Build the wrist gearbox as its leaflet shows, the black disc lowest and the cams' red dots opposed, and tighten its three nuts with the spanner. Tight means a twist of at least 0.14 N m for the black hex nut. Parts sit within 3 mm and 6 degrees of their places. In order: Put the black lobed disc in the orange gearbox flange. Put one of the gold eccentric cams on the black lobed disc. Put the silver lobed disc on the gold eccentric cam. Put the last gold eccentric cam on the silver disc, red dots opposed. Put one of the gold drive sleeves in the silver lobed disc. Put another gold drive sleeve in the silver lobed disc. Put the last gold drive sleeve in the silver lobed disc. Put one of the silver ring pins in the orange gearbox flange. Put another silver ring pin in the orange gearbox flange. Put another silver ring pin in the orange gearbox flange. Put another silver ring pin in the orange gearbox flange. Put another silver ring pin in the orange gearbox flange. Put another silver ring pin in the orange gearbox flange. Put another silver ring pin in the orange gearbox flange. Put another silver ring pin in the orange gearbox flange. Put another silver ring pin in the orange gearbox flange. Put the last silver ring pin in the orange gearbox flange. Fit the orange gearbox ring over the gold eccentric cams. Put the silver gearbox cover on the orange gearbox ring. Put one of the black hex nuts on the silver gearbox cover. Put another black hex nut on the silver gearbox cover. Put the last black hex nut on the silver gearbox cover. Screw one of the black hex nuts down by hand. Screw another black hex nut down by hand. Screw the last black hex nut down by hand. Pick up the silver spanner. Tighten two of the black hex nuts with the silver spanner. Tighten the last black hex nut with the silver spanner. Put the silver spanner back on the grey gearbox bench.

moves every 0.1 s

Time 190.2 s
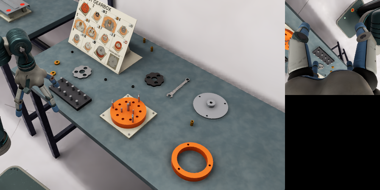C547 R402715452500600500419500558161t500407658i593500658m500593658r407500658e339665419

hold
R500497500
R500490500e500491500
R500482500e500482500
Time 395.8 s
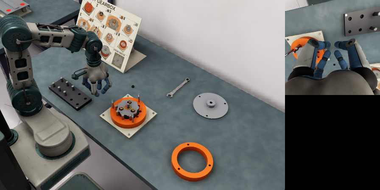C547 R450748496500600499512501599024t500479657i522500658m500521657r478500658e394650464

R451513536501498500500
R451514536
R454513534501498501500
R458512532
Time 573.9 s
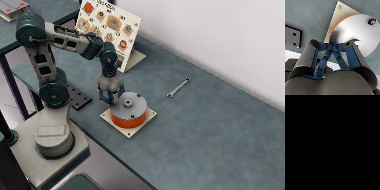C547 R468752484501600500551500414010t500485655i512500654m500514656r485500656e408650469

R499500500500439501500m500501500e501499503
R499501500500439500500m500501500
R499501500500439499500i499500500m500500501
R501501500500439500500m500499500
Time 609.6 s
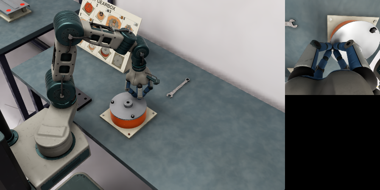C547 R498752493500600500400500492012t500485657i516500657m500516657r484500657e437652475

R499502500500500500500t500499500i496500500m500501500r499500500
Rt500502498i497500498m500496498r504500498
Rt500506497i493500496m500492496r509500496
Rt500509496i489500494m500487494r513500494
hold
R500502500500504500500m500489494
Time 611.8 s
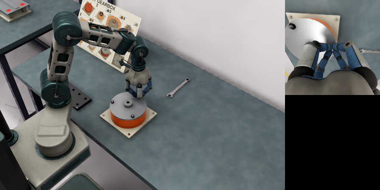C547 R498752493500600500600500498009t500487657i514500657m500515657r486500657e436654476

R500502500500562500500
R500501499500561500500
R500501499500561500500e498504501
R500501499500562500500
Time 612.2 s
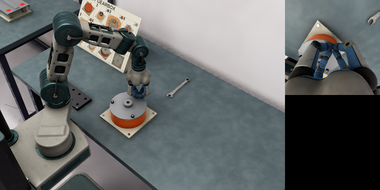C547 R498752493500600500570500428009t500487657i514500657m500514657r486500657e436654477

R500501499500562500500
R501501499500562500500
R500502499500562500500
R500502499500561500500
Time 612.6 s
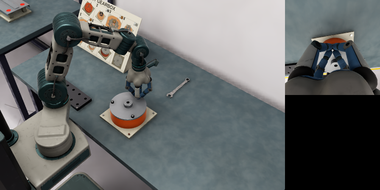C547 R498752493500600500476500403009t500487657i514500657m500514657r486500657e436655477

R500502499500561500500
R500501499500558500500t500505497i491500495m500492496r508500496
R500501499500537500500t500502499i497500499m500497499r503500499
R500501499500514500500t500499500i501500500m500501500r499500500
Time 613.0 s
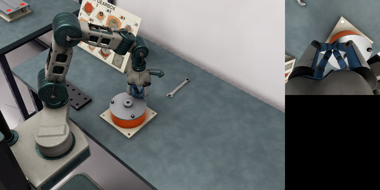C547 R498752493500600501417500445010t500486657i514500657m500515657r486500657e436655477

Rt500497500i503500500m500503500r497500500
Ri503500500
hold
Rm500502500
R499501500
Ri502500501r498500501
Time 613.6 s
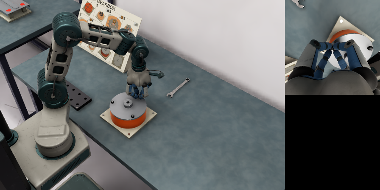C547 R498753493500600501415501447015t500483657i516500656m500517656r484500657e436655476

hold
R500501500i502500501m500501501
Ri503500501
R500500500500487500500
R500498500500463500500m500501500r497500501
R500498500500446500500
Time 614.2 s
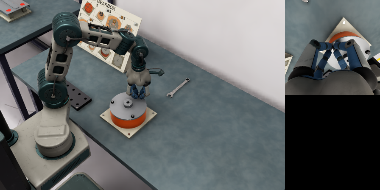C547 R498752493500600500430500428016t500483657i518500657m500518657r482500657e436655476

R500498500500440500500t500499500i499500500m500499500r499500500
R500499500500439500500i499500500m500500501r501500500e500503501
R500500500500439500500r501500500
R500500500500439500500t500499500
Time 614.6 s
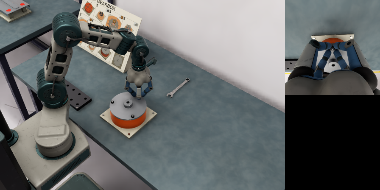C547 R498752493500600500501500400017t500482657i518500657m500518657r481500657e435655477

R500500499500439500500
R501500499500439500500
R500500500500439499500
R500500501500439500500
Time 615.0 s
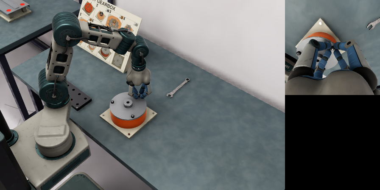C547 R498752493500600500585500447018t500482657i518500657m500518658r482500658e436654476

R500500500500439500500
R500500500500439500500
R500500499500440500500
R500500500500440500500
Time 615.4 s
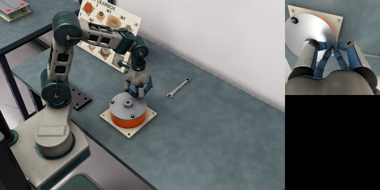C547 R498752493500600500597500522018t500482657i518500657m500518658r482500658e436653476

R500500500500439500500e500502501
R500500500499439500500
R499500500499439500500
R501500500500439500500
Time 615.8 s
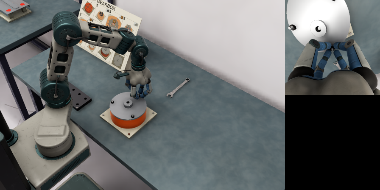C547 R498752493500600500534500594018t500482657i518500657m500518658r482500658e436654476

R501500500500439500500
R500500500500439500500
R499500500500439500500
R500500500500440500500
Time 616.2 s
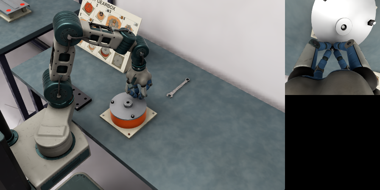C547 R498752493500600500447500585018t500482657i518500657m500518658r482500658e437653476

R500500500500440499500
R500500500500439500500
R500500500500439500500e499501501
R500501500500453500500
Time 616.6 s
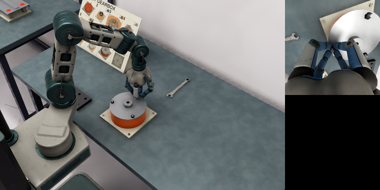C547 R498752493500600500401500513018t500482657i518500657m500518658r482500658e437653476

R499503500500476500500
Rt500504500i495500500m500494500r505500500
R501502499m500495500
Rt500504500m500495500r505500500
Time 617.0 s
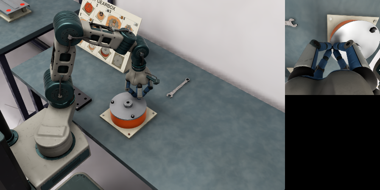C547 R498752493500600500400500491012t500484657i515500657m500515658r484500658e437653476

Rt500500501i499500500m500499500r501500500
Rt500503498i495500497m500495497r505500497
Rt500506497i490500495m500490495r510500495
Rt500508495i488500493m500487493r513500493
Rt500507496r512500494
R500502500500514500500i489500494
R500502500500537500500
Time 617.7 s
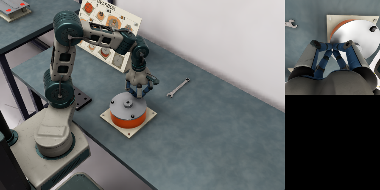C547 R498752493500600500400500498009t500485656i514500657m500513657r486500657e437653476

R501502500500555500500m500489494
R501502500500562500500
R501501500500563500500
R500501499499562500500
